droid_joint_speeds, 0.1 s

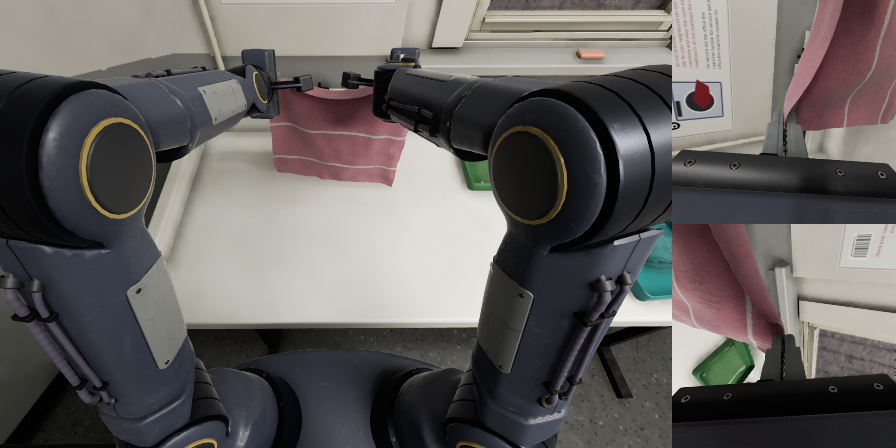R joints -51 35 -40 93 -80 27 -1, 650 -143 375, 86 -25 -44, 45 0 89, 2. L joints -49 32 -46 96 20 0 -104, 656 126 369, 89 -8 -45, -45 0 -89, 2. Torso joints 596. Base. Head 0 56. Camera 44 0 747, 56 0 -83, 0 -100 0

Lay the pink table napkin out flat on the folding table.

[-0.17, 0.05, -0.25, 0.19, -0.68, -0.13, 0.82, 1.00, 0.20, -0.09, 0.30, 0.26, -0.12, -0.52, -0.02, 1.00, 0.000, 0.000, 0.000, 0.00, 0.00, 0.00]
